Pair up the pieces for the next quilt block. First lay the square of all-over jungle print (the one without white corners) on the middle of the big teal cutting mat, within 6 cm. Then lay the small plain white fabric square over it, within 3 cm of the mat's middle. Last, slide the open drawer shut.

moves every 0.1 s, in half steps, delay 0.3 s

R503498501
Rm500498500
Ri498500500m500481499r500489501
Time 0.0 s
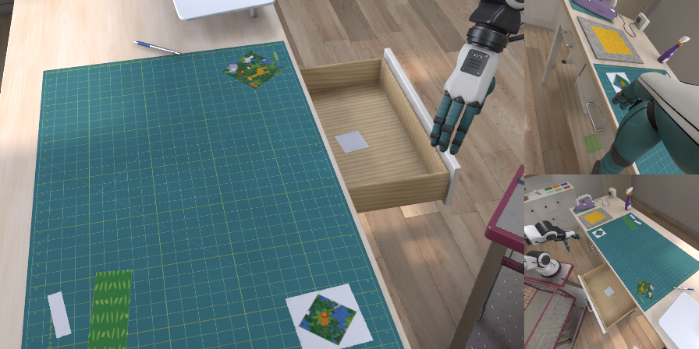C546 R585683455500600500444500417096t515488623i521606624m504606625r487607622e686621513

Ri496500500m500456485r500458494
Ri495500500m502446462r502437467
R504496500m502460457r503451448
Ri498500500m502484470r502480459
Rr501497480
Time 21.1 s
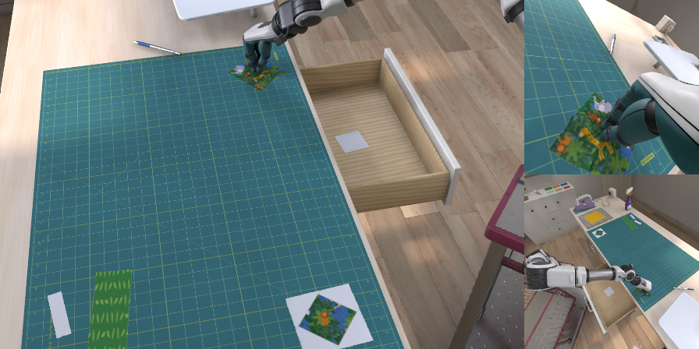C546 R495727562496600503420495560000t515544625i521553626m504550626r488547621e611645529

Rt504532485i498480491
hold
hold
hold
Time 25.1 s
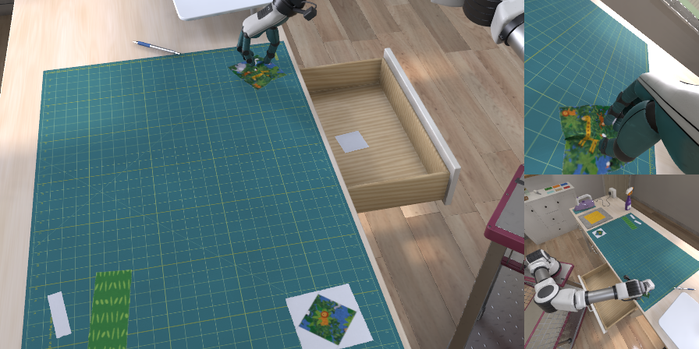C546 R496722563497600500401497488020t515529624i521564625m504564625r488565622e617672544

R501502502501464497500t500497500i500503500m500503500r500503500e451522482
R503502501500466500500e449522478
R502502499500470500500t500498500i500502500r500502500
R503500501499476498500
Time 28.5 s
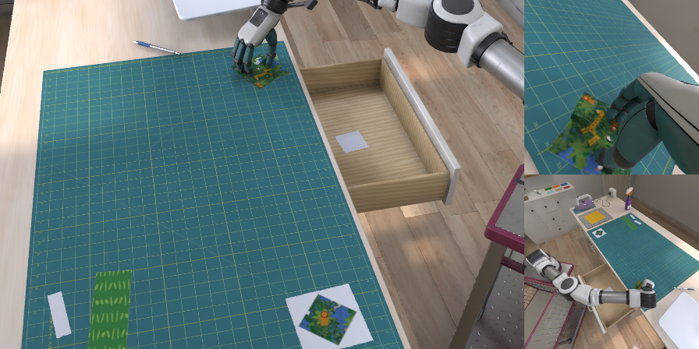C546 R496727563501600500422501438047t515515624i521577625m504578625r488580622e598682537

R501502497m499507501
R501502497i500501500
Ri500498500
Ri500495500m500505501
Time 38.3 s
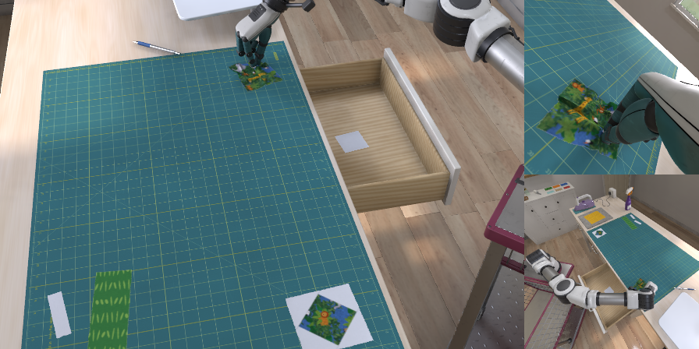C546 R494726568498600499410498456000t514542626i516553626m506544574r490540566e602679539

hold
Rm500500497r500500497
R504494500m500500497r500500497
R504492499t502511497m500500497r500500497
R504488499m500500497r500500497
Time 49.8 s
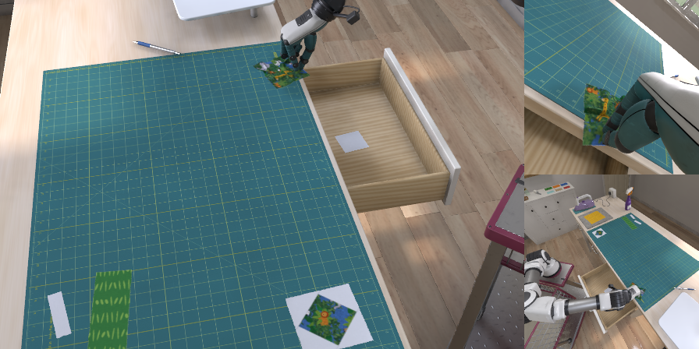C546 R519727563497600500402497482000t513539624i518550625m506544573r490540564e638662547

R511500502t502514497i501495498m500500497r500500497
R510498503m500500497
R510498503m500500497r500500497
R509498501i500494498m500500497r500500497
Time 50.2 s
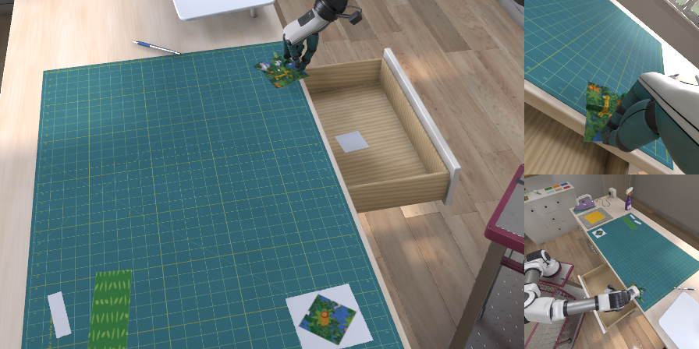C546 R520727563497600500402497482000t513541625i518550625m506544572r490540563e640662547

Rt503512497m500500497
Rm500500497r500501498
Rm500501498
Rt503513497i500492497r500501499
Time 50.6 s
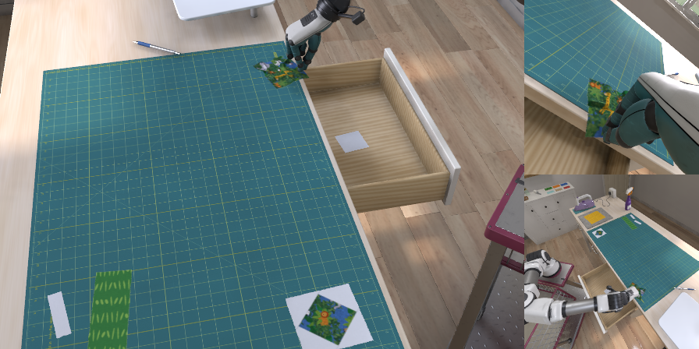C546 R522727563497600500402497482000t513542625i518551625m506544567r490540559e641662547

Ri500492497r500501499
hold
R504494500t503512496i501492497
R504490500t503508497i500495498m500500502r500500502
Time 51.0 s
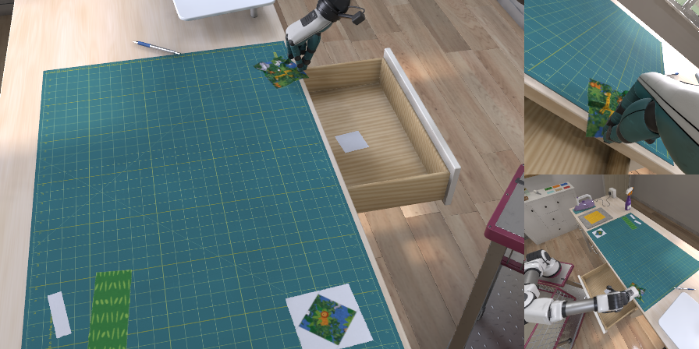C546 R522727563497600500402497482000t512543626i517551626m506545565r490541558e641662547

R504486500499500503500t503502499i500499500m500499505r500499505
R502486499498500507500t503493499i498511501m500500506r500498508
R504486500498500511500t503497499i500505500m500500506
R507482497496500518500t502492499i499511500m500499505
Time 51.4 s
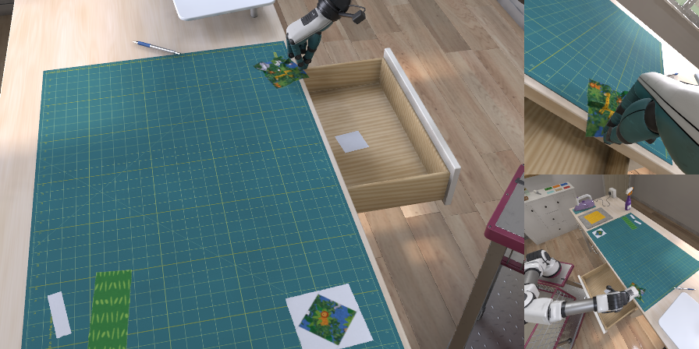C546 R522727563497600500402497482000t512541625i517551625m506545566r490542558e641662547

R512480498496500523500t500497500i499505500m500499503
R516480496495500527500t500493500i499508499r500500501
R518482497494500530500t500496500i499504499
R524486495493500533500t500494500i499506499e562548513
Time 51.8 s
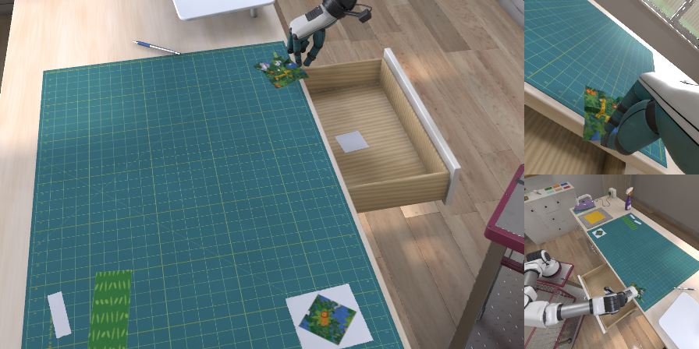C546 R522724563487599498403487482000t515535624i516558627m506544574r490540565e646664548

R524492491493500533500t500495500i499505500e561548509
R524502489495500532500t500494500i500506500e557558509
R520512490495500532500t500494500i500506500e550574509
R516518492493498533500e544586509
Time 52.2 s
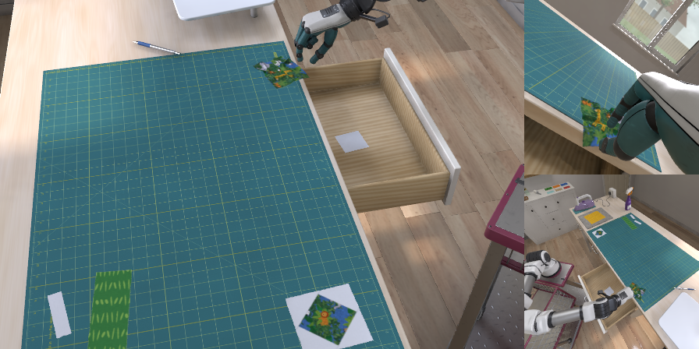C546 R525721562465594494408465483009t515529624i515564625m506544574r490540566e659672551

R510520492492498531500t501495500i500505500e531562503
R507520495493500528500e517530500
R504518499496500523500t500497500i500503500e508512499
R503516501496500518500e503508501
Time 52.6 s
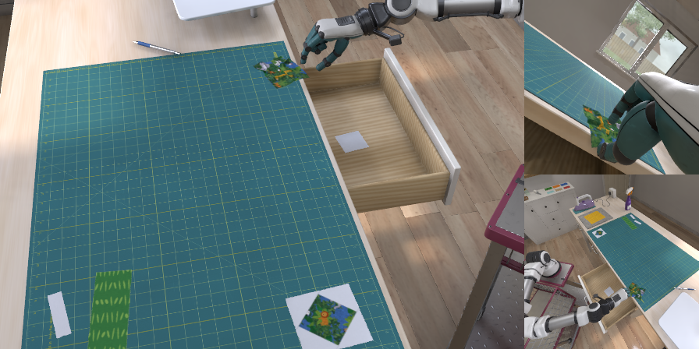C546 R528723559445583490419444484019t515523624i515571625m506544574r490540566e670685553

R501510502497500516500e498506501
Re498502501
R503500501500500504500
hold
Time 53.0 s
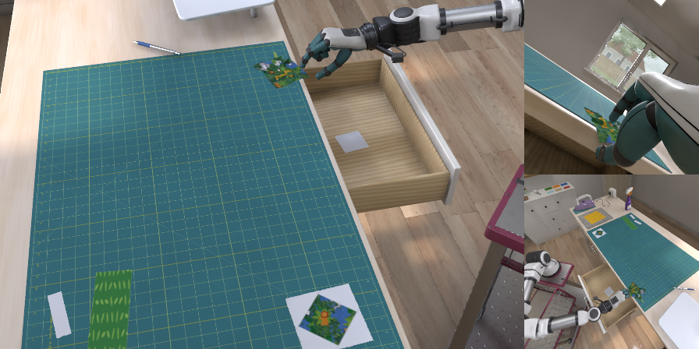C546 R528727559433573487428432487024t515520624i515574625m506543574r490540566e673689553

hold
R498498501
R492502501e485494501
R487506500e482494503
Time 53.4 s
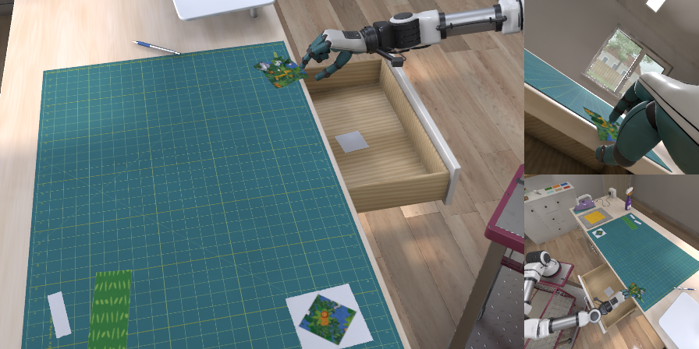C546 R528728559430571487431429487024t515520624i515574625m506543574r490540566e673691553

R486504497e480498503
R485502495
R483498496
R486494497
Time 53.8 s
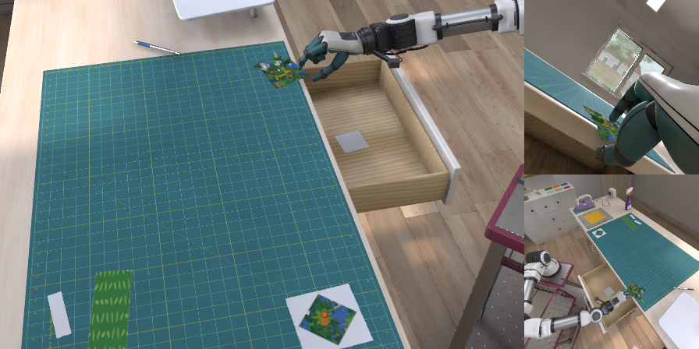C546 R525729559430571487431429487024t515520624i515574625m506543574r490540566e671690553

R489492498t500501500i500499500
R496490500
R500488500
R503486501t500505499i500496499m500500499r500500499
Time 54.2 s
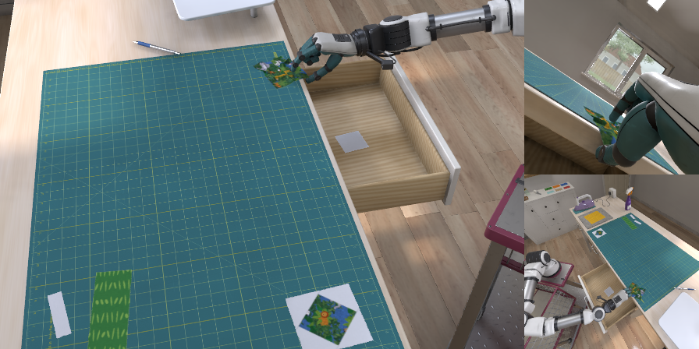C546 R522729558431571487431429487024t515520624i515574625m506543574r490540566e667690554

R503486501t500505500i500496500m499500500r500501500
R504486500i500496500m500500501r500501500
R504486500t500503500i500497500m500500501r500500501
R504488500t500503500i500496500r500499500
